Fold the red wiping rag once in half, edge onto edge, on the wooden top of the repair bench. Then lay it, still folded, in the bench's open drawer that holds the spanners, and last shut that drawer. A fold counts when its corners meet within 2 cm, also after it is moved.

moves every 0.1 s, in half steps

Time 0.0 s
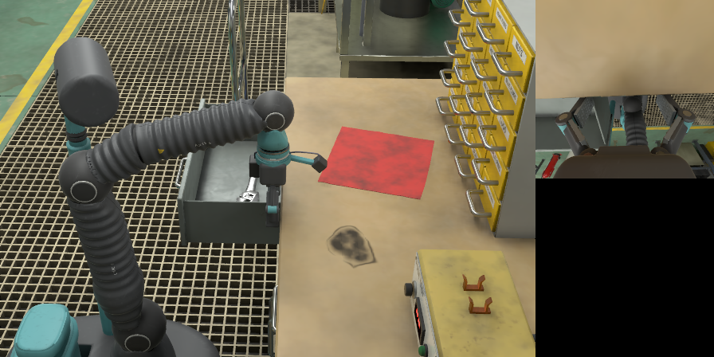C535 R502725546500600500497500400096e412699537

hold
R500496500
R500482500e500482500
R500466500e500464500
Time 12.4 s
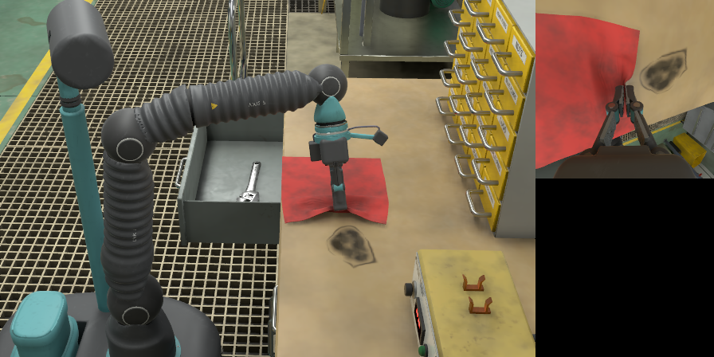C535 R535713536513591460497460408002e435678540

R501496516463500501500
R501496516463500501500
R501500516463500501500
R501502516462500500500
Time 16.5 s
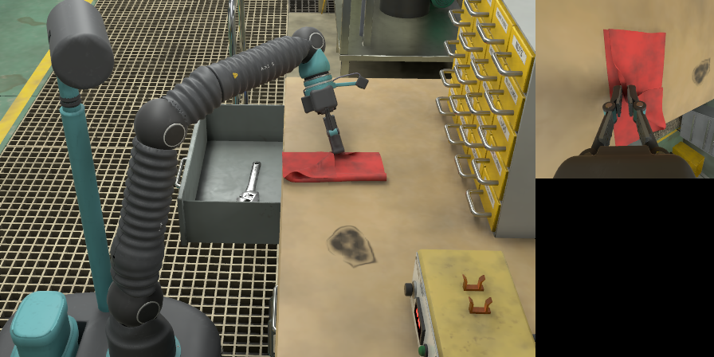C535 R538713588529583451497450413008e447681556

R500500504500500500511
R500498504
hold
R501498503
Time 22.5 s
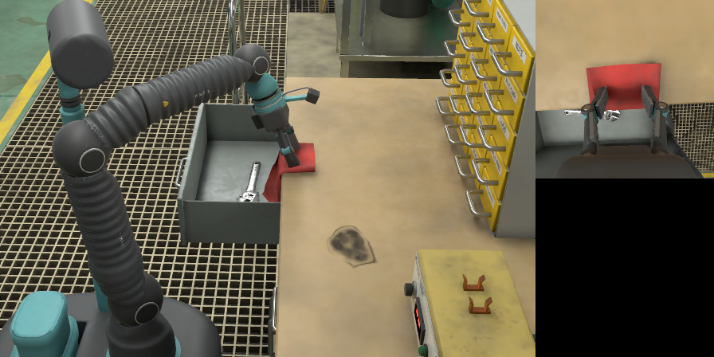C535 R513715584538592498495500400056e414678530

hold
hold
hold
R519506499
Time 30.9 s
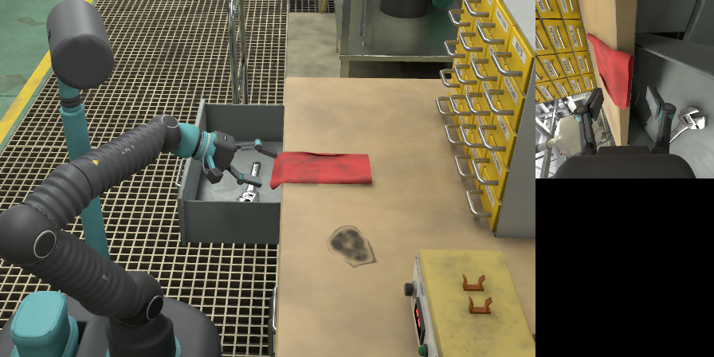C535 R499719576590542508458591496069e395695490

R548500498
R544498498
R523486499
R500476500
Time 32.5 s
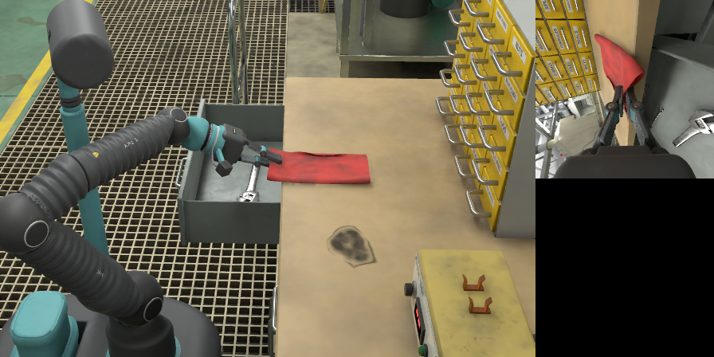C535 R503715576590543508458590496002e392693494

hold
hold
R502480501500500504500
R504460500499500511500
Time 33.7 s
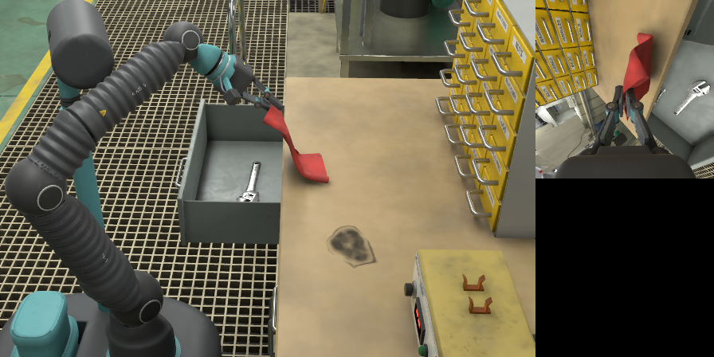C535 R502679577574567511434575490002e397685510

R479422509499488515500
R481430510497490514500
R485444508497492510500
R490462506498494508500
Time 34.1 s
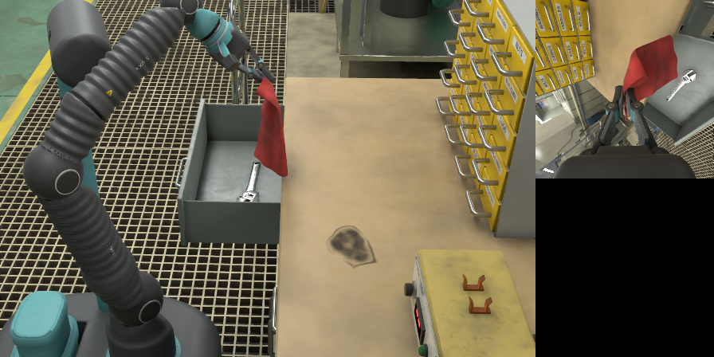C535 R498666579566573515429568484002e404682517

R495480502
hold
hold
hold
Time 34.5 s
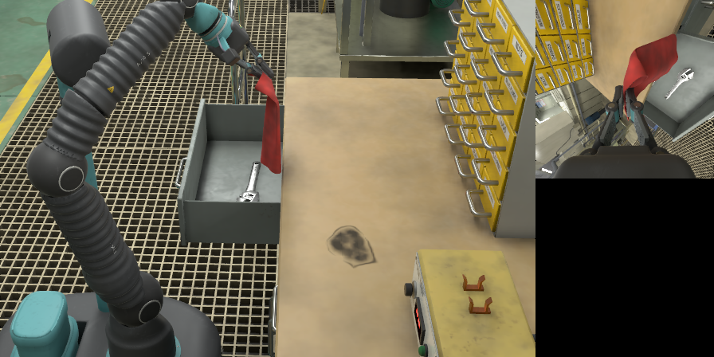C535 R498664580565574515428567483002e405681519

hold
hold
hold
R494502511499494502500
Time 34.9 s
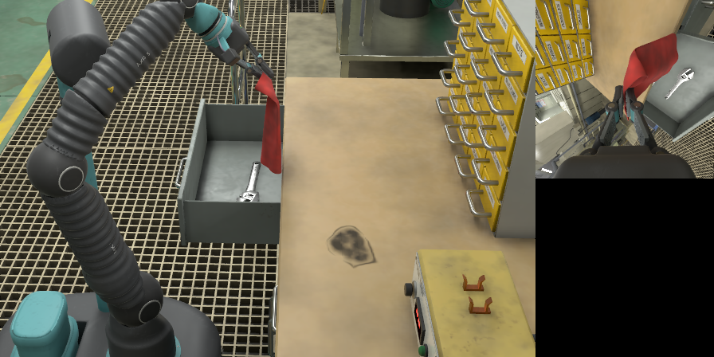C535 R498664580565574516428567483002e405681519

R491504522499486502500
R489506535500478504500
R484508544500472504500
R482510552498466504500
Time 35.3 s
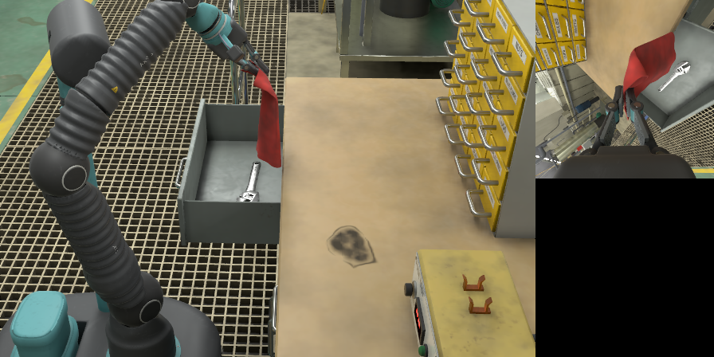C535 R495666588560576526430565470002e406681519

R481510553498464504500
R482512556499464506500
R481512558497464505500
R481512558498464504500
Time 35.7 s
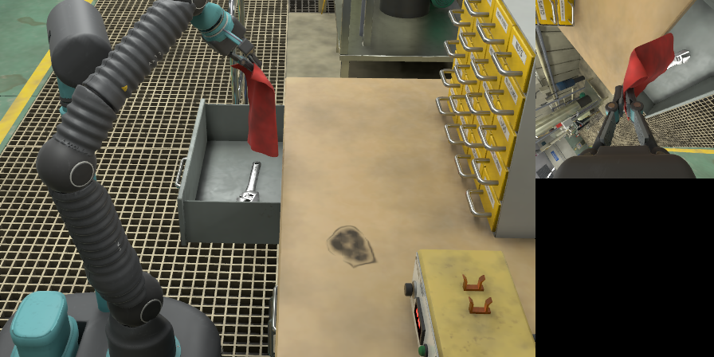C535 R491668600549578539439562451002e409680521

R483514559498464504500
R485520560497464505500
R486524561495464504500
R487528563495464504500
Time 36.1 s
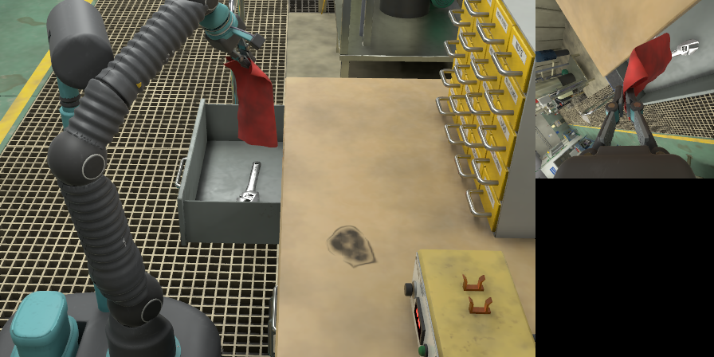C535 R488673613535581548453559435002e413679524

R490532567495466504500
R494536567495466504500
R495540565494466503500
R497546566494468503500
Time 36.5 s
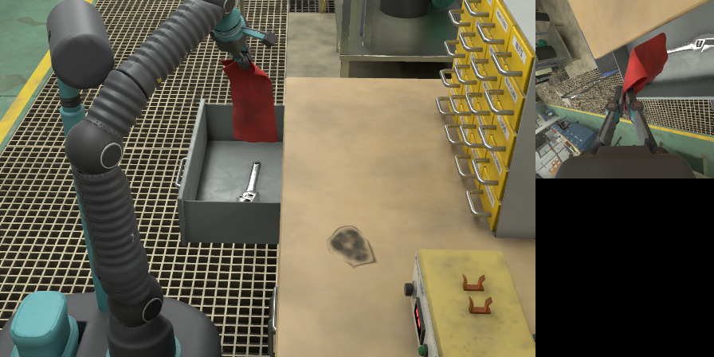C535 R486680626522583551467555423002e420678531

R500548565494468503500
R501550564494470503500
R502548562493472501500
R501546559493474501500
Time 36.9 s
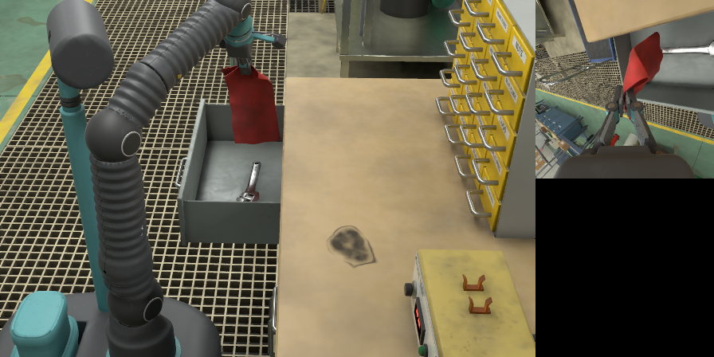C535 R486691641508587549486550414002e427677540

R502544553495476502500
R501534541497480501500
R501522528498486499500
R500510513498494499500
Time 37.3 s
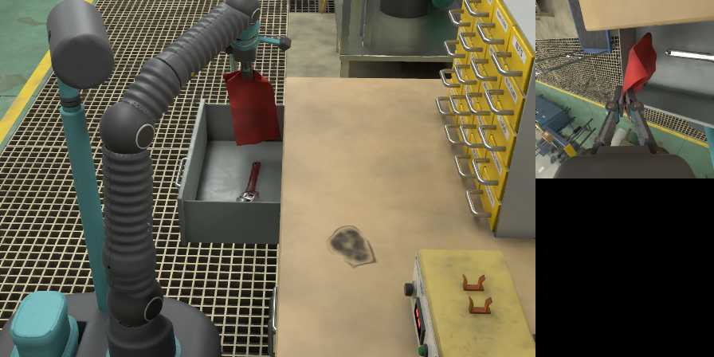C535 R487698649502588547497547412002e432678547

R500502504
hold
hold
hold
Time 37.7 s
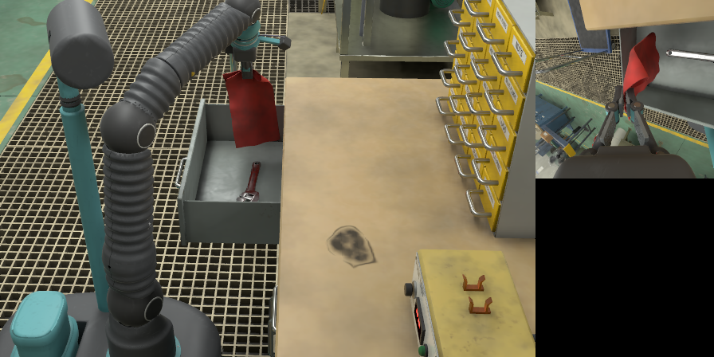C535 R487698650502588547497547412002e433678548

hold
R499514481
R499528463
R498532452498498499500
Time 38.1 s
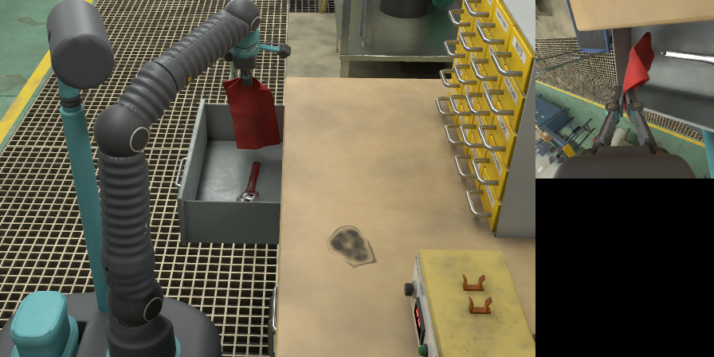C535 R487702645502588547497547412002e430677544

R496534451
R497536449497500501500
R497536449
R498538447496500500500
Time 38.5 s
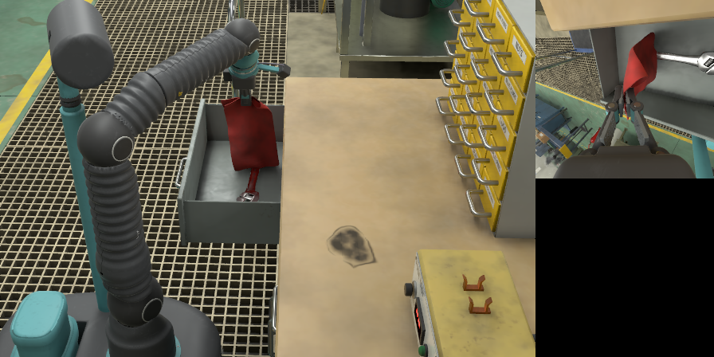C535 R486710634501589546497546411002e424677536

R497538444
R498538443496500500500
R497538440
R498540438496500500500
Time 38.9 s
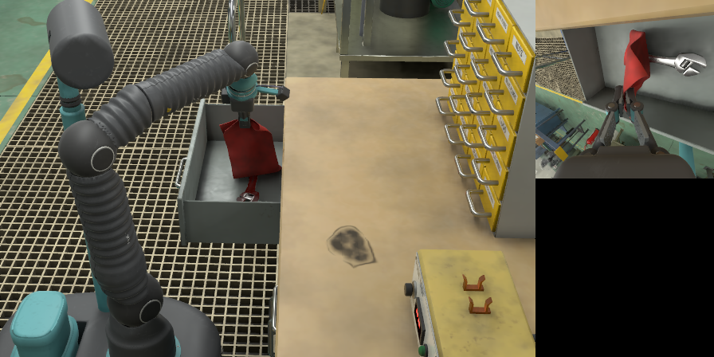C535 R485718621501590544497544410002e417678530

R498540438496500500500
R498540438496500500500
R498540438496500500500
R499540441494500499500
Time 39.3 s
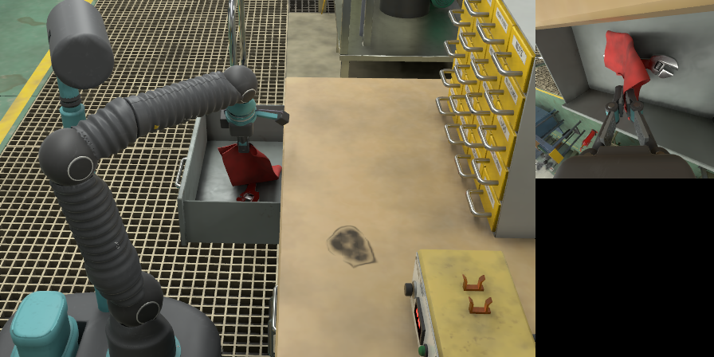C535 R485727608501591542497542409002e409679525

R497540444493500501500
R498540447493500501500
R497540449
R499540450494500499500
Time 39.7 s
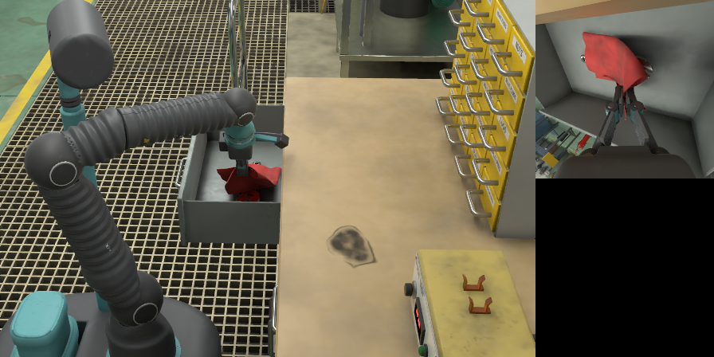C535 R485736597501592539497539408002e403681524

R499540450493500501500
R501542455493500501500
R502542461494500499500
R507542474494500499500
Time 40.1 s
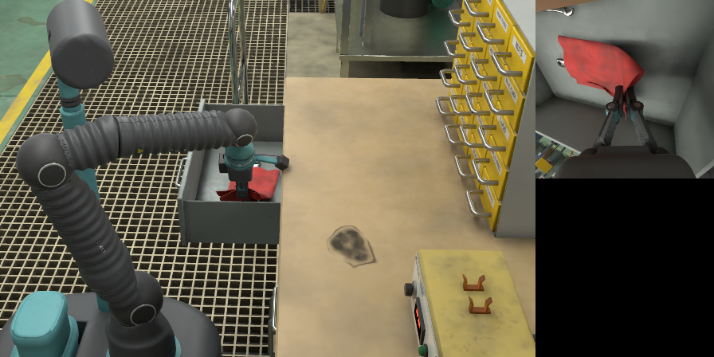C535 R485745588501594535497535406002e398682525

R509540487493500501500
R511538497493500501500
R512532502496500500500
R508518502
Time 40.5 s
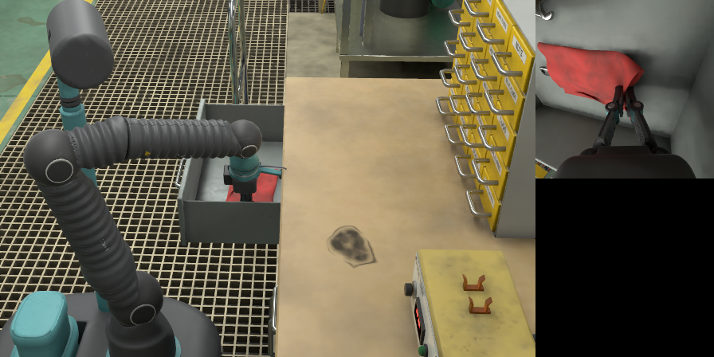C535 R487753587500595531497531405002e401681526

hold
hold
R500500500
R500500500500500500510
R499500497
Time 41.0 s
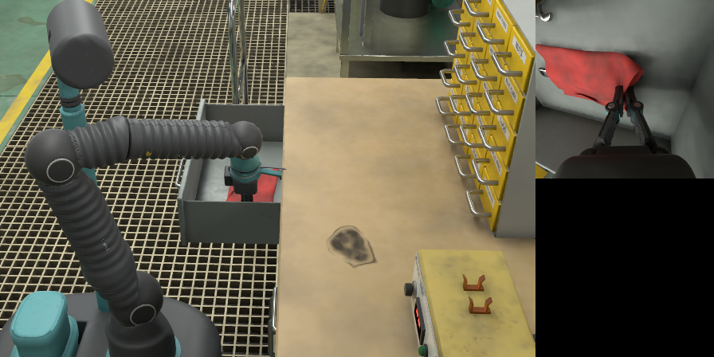C535 R487753587501595531497531405002e402681527

R498500495498500499522
R499500493
R499500493500500500531
R500500491
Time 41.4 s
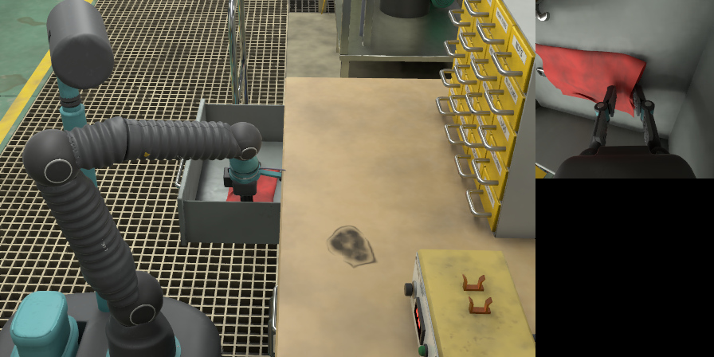C535 R487753585501595531497531405033e401681527

R500498491498500499500
R500492491496500500500
R500484491494502499500
R500474491489504499500
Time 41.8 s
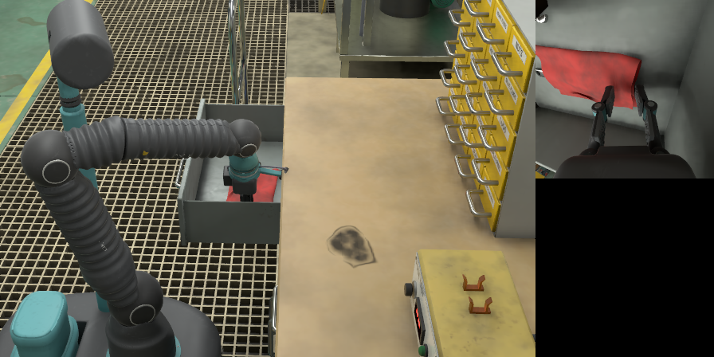C535 R487751583502596527496527404033e400681526

R500462496487508500500
R501450503483514502500
R500444509480520503497
R500454522480526503500
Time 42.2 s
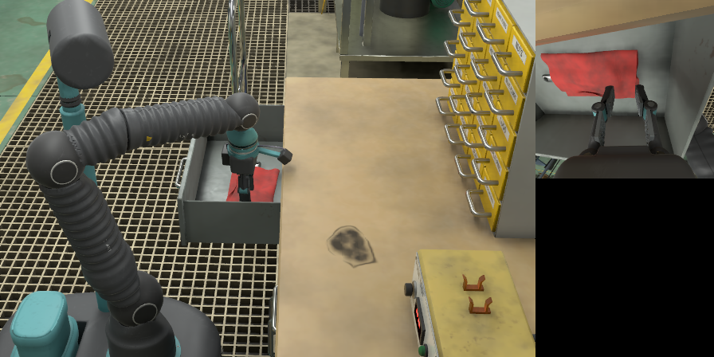C535 R487740584503599514484514402033e403681525

R499470533482532504495
R498486542487536504500
R499494545491536504497
R499498545494534503500
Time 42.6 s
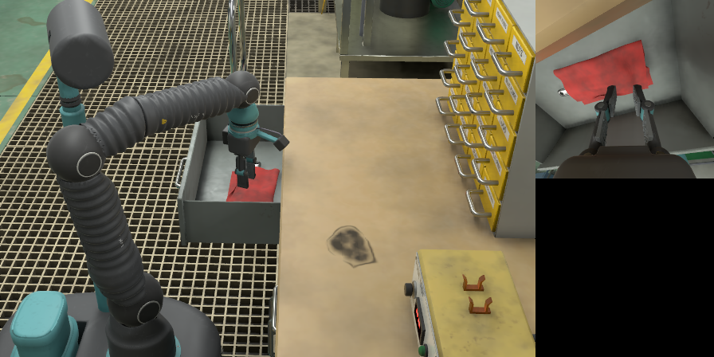C535 R487737592502600504462505407027e412679527

R499500540494532503500
R499500531494526503500
R500500522496518503500
R501500512
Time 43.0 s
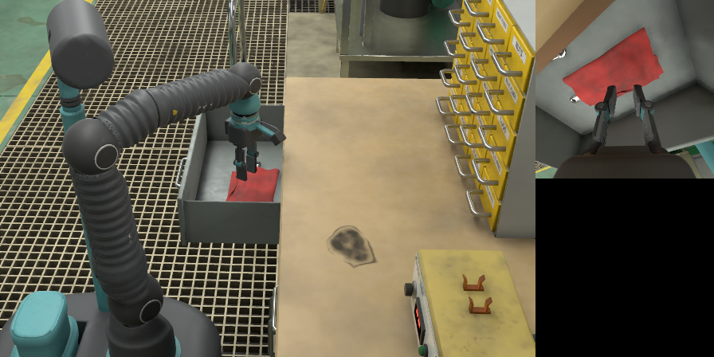C535 R487737599501600499445500416027e418678531

hold
hold
hold
R498502504500506500500
R498504508500514500500
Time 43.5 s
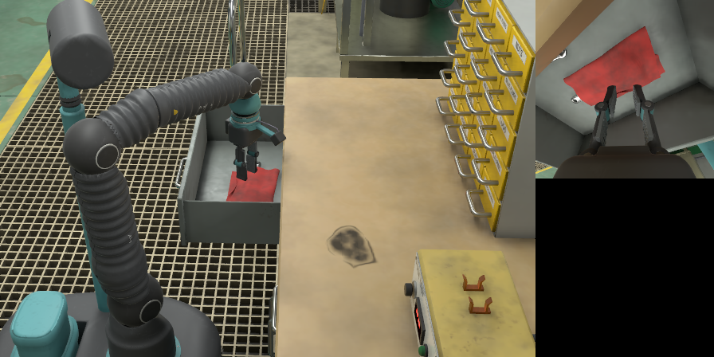C535 R487737600501600500443500418027e419678531

R496506512500522500500
R494508515500528500500
R493510519500532500500
R494510520502534501500
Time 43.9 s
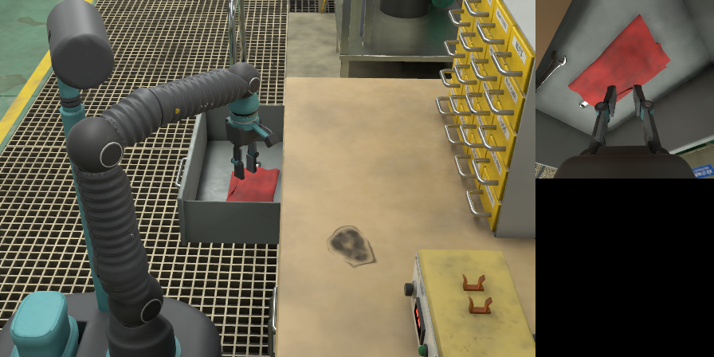C535 R486739603501600499428500430027e420678532

R494510520502534501500
R493510521500534500500
R493512521500534500500
R493510521500536500500
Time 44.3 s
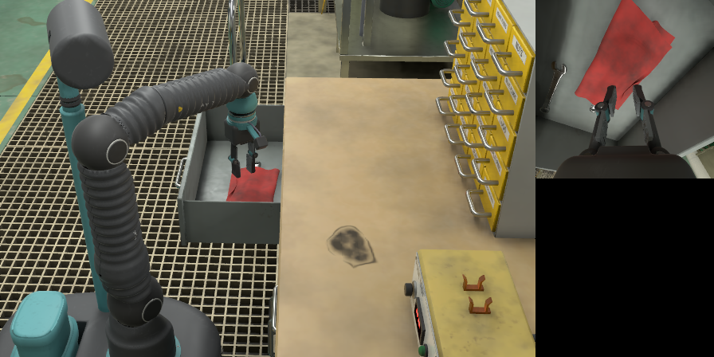C535 R484741608500600500413500451027e422677534

R492510520502536501500
R492512520502534501500
R494512520500534500500
R494512520500534500500
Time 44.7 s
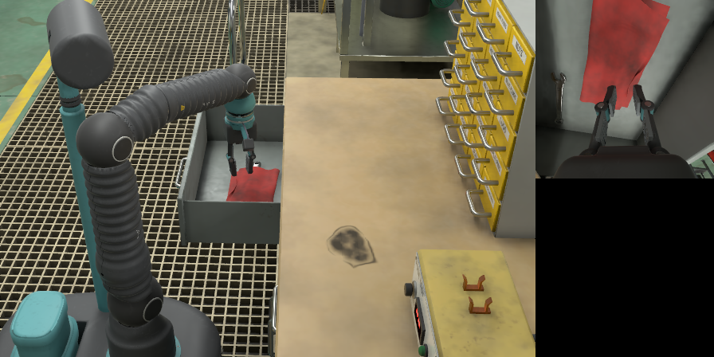C535 R483744612500600500403500475027e424677536

R493514517500534500500
R493516514500534500500
R494516512500532500500
R495516509502530501500
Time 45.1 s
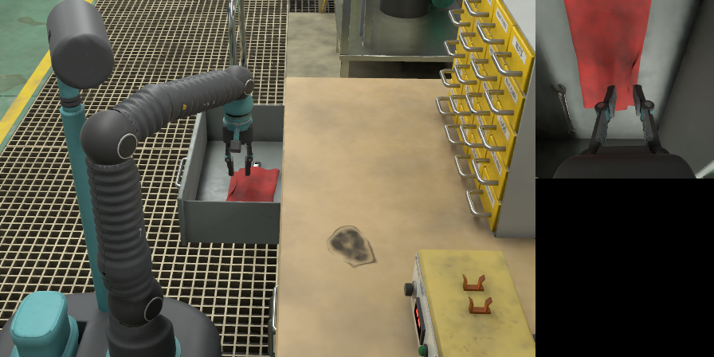C535 R481747616500600500400500500027e426677538

R497514505502524501500
R499510502500516500500
hold
R500502500500502500500
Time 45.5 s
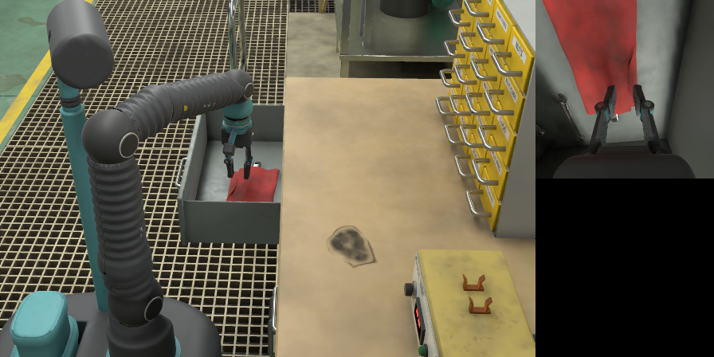C535 R481749616500600500401500513027e426677539

hold
hold
R495514493501502498494
R490526488501504498500
R491530491
